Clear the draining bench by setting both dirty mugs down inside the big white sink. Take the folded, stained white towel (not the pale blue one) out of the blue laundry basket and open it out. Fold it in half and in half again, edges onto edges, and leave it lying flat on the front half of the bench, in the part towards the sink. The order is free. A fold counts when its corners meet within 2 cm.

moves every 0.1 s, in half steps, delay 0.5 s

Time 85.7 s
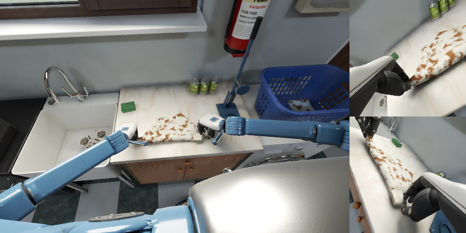C556 R546716359500600500442500582020t521545676i530586678m506586678r482587673l461590655e673636313 L442716349500600500509500400000t518430674i525419680m504430678r482430672l460427655e378616236

R501452506500494500500t500490500i500509500m500510500r500510500l500510500
R496438516500490500500i500506500m500506500
R491424521498486500500e500452542
R491420523498484500500
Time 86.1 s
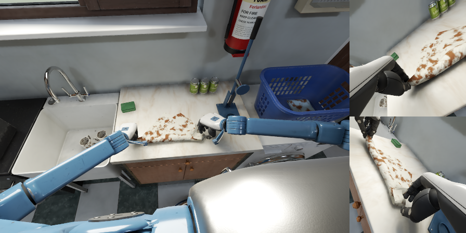C556 R547714359500600500442500582031t521541677i530593678m506593678r482594673l461596655e674635313 L441716349500600500509500400000t518430674i525419680m504430678r482430672l460427655e378616236

R493434519500486500500
R496456512500490500500
R499478504
hold
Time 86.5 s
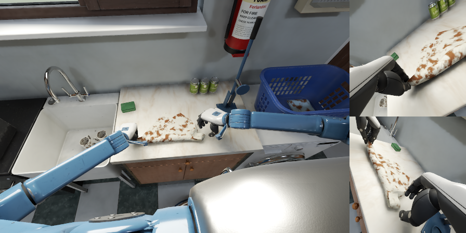C556 R547704361500600500439500579053t521530677i530604678m506604678r482605673l461608655e676631316 L442716349500600500509500400000t518430674i525419680m504430678r482430672l460427655e378616236

hold
hold
R495502505t500502500i500499500r500498500l500498500
R486508516i500498500m500498500
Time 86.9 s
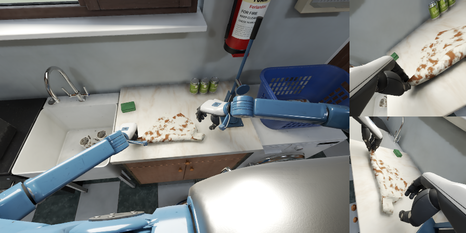C556 R545692365500600500432500573053t521529677i530604678m506604678r482605673l461608655e676623322 L442716349500600500509500400000t518430674i525419680m504430678r482430672l460427655e378616236

R469516534500502500500t500501500
R453524548
R439530563500502500500e426516541
R434534570e418514542
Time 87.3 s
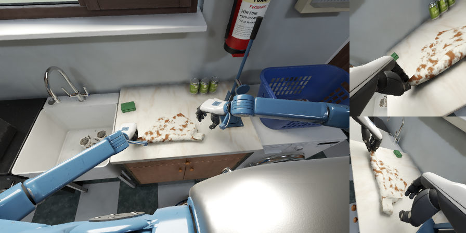C556 R545692365500600500432500573053t521529677i530604678m506604678r482605673l461608655e676622322 L442716349500600500509500400000t518430674i525419680m504430678r482430672l460427655e378616236

R432534574502502500500e414516537
R432536572502504502500e413518531
R437534568504504503500
R444536561
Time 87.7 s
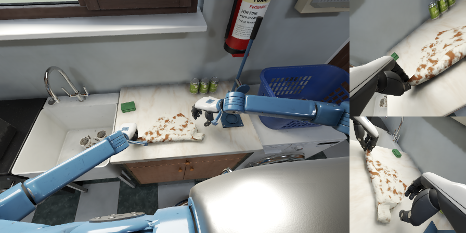C556 R538696373500600499432501574050t521531677i530602678m506602678r482603673l461606655e669624326 L442716349500600500509500400000t518430674i525419680m504430678r482430672l460427655e378616236

R460538545
R476540527504502503500
R492544511
R498546502
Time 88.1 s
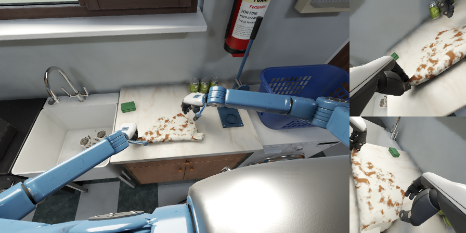C556 R524704388501600497434503575050t521531677i530602678m506602678r482603673l461606655e652627334 L441716349500600500509500400000t518430674i525419680m504430678r482430672l460427655e378616236

R502540500
R502530498
R502516498
hold
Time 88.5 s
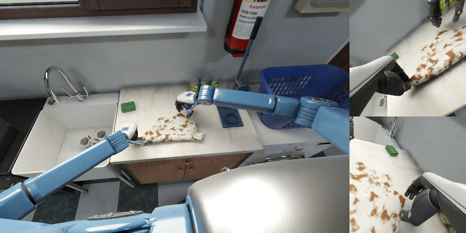C556 R516711396501600498434502575050t521531677i530602678m506602678r482603673l461606655e640630337 L441716349500600500509500400000t518430674i525419680m504430678r482430672l460427655e378616236

hold
hold
hold
R502500498
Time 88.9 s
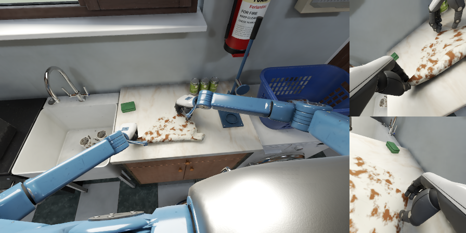C556 R516720397500600499434501575050t521531677i530602678m506602678r482603673l461606655e637634335 L442716349500600500509500400000t518430674i525419680m504430678r482430672l460427655e378616236

R502502498
R503506496
R503506496
R502508498
R502508498
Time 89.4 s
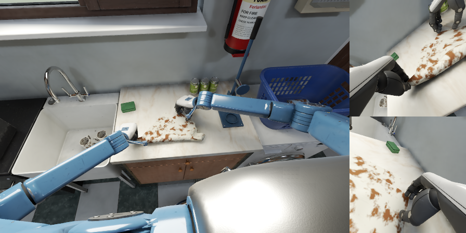C556 R515721397500600499434501575050t521531677i530602678m506602678r482603673l461606655e637635334 L441716349500600500509500400000t518430674i525419680m504430678r482430672l460427655e378616236

R502508498
R503508496
Rt500503500i500496500m500497500r500496500l500496500
Rt501505500i500495500m500495500r500494500l500495500
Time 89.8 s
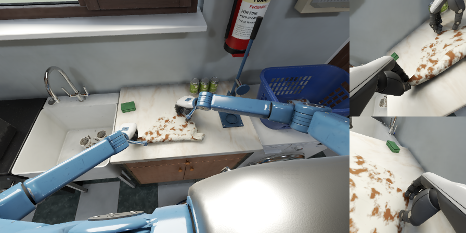C556 R516722397500600499434501575050t521531677i530602678m506602678r482603673l461606655e637635334 L442716349500600500509500400000t518430674i525419680m504430678r482430672l460427655e378616236

Ri500495500r500494500l500495500
Rt501505500i500495500m500495500r500494500l500495500
R504506497t500504500i500495500m500495500r500494500l500495500
R504506497498500498500t500505500i500495500m500495500r500494500l500495500
